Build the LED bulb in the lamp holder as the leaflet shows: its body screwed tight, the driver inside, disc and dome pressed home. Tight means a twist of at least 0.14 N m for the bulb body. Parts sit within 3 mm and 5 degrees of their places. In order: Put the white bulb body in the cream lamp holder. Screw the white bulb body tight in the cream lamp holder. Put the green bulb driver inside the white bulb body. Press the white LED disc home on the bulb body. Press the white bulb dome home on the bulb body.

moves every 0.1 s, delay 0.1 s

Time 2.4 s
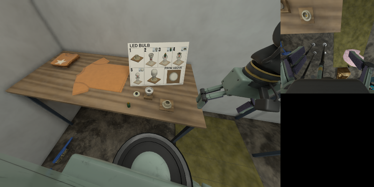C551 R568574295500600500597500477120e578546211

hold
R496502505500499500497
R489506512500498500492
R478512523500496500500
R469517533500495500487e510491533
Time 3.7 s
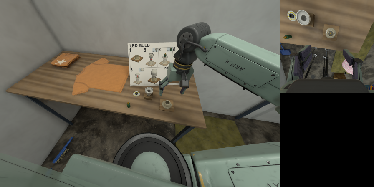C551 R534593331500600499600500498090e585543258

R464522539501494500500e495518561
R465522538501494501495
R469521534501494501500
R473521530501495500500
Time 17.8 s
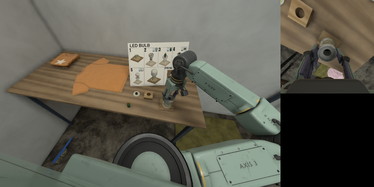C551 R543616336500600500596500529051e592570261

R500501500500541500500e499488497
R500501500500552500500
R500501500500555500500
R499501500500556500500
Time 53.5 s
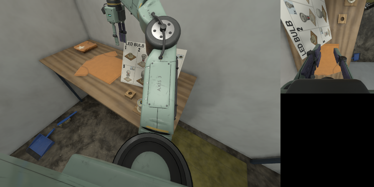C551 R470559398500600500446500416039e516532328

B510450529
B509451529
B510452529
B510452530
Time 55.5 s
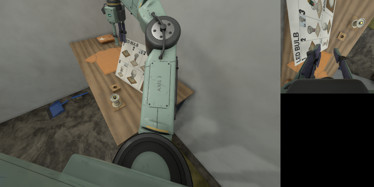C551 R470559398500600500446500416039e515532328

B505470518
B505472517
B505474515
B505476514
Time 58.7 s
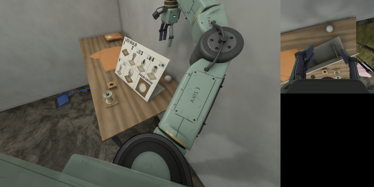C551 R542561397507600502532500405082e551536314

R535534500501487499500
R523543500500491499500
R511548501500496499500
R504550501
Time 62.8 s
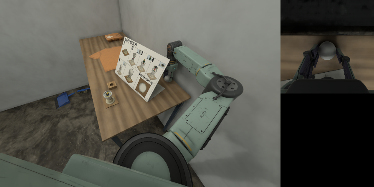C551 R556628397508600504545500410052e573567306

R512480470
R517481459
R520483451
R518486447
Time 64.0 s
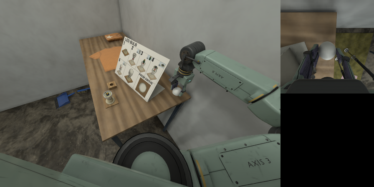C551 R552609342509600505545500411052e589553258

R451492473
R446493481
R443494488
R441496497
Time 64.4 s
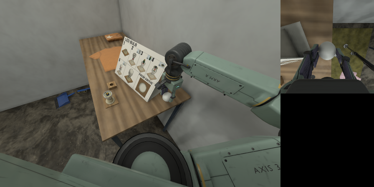C551 R532606332509600504545500410052e587547264

R442497504e485494551
R441497509e481501560
R440497511e475497560
R438497512e468498562
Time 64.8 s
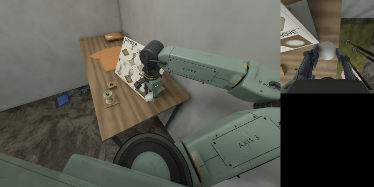C551 R508604333508600503545499410052e578544287

R439497512e465503560
R442498511e462501553
R444499510e459497546
R445500509e458506544
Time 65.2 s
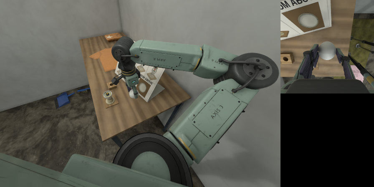C551 R484603338508600503544499410052e562544309

R443500510e454509543
R443500510e451504537
R445500510
R450503509
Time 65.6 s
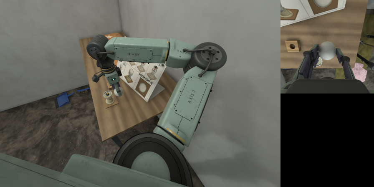C551 R461603342508600503544499410052e542546325

R460508507
R477511504
R490510501
R498506501
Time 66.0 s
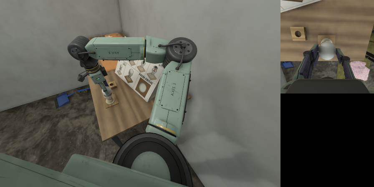C551 R447606344508600503545499410052e531547330

hold
hold
hold
R501502499
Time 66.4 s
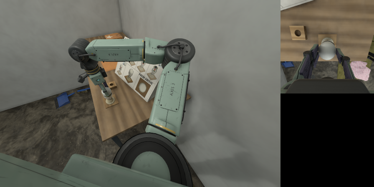C551 R447607344508600504545500410052e532547330

R501504498
R501506498
R501507499
R501505501
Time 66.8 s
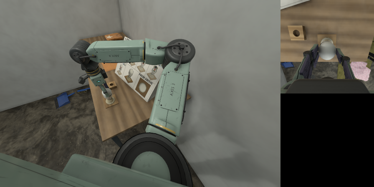C551 R447610344508600504545500410052e532548330

R502503502
R501503502
R499503503
R497503502
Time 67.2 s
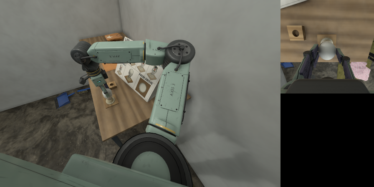C551 R447610344508600503544499410052e532548331

R497504500
R499502497
R500501496
R502501497
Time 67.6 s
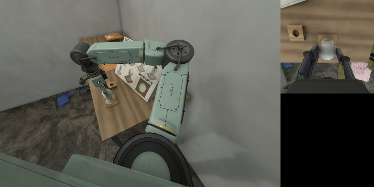C551 R447611344508600504544501410052e532548330

R502501497
R501502498
R500503499
R500504499
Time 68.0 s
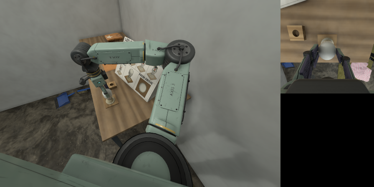C551 R447611344508600504544501410052e532548331

R500506499
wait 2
R501503499
R501501499
R500500499
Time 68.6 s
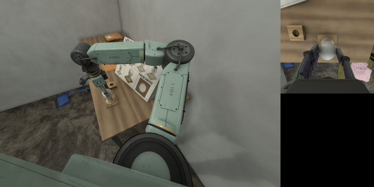C551 R447611344507600504544501410052e532548330

R500499499
hold
hold
R500499499499499500514
R500499499499499500512
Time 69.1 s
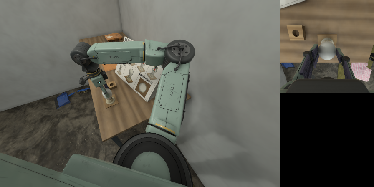C551 R447611344507600504545500411053e532548330

R500499499500500500500
hold
hold
hold
R500496500500500500503
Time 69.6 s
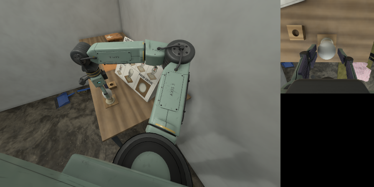C551 R447610344507600504545500411064e532548330

R500488500
R501478499500500500509
R502470497
R505465492500500500511
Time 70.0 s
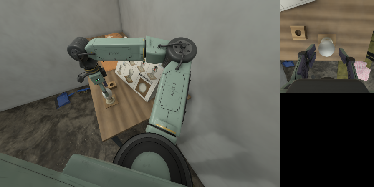C551 R447602343507600504545501411074e532545329

R508466483
R509472479499500500508
R508479480
R506488486
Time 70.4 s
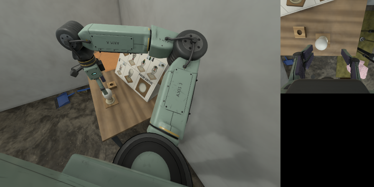C551 R450590336507600504545500411085e536539325

R503495493500500499500
hold
hold
hold
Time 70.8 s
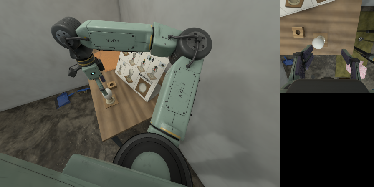C551 R451589334508600504545500411085e536538324

hold
hold
hold
hold
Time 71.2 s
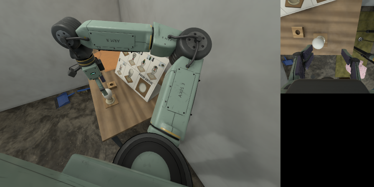C551 R451589334508600504545500411085e536538324

hold
hold
hold
hold
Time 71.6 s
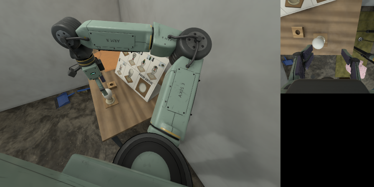C551 R451589334508600504545500411085e536538324

done
